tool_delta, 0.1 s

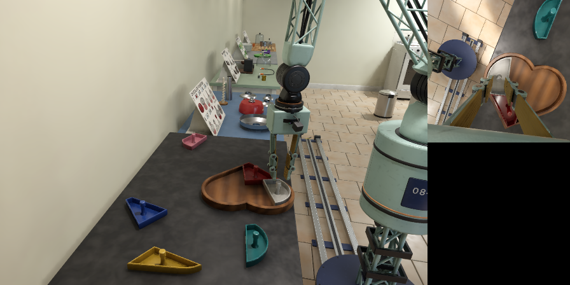R 244 535 924, 0 100 0, -100 0 -9, 36. Base. Camera 646, 1 42 91, 100 -1 0

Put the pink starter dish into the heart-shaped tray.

R500500497500500500500 B500500500
